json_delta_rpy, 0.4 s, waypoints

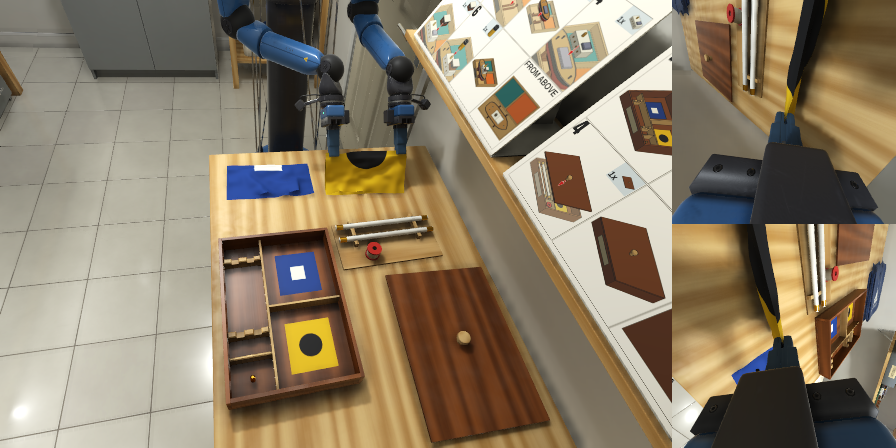R 485 23 900, 69 -3 -72, 72 -4 69, 2. L 495 224 900, 69 -4 -73, -73 4 -69, 2. Base. Camera 1244 -258 1619, -56 25 -79, 24 96 13

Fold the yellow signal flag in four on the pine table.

{"right": {"position": {"x": -42.8, "y": 2.8, "z": -49.1}, "rotation": {"roll": 0.0, "pitch": 6.8, "yaw": 0.0}, "grip": 0.00}, "left": {"position": {"x": -43.1, "y": 2.6, "z": -49.5}, "rotation": {"roll": 0.3, "pitch": 6.6, "yaw": 0.0}, "grip": 0.00}}
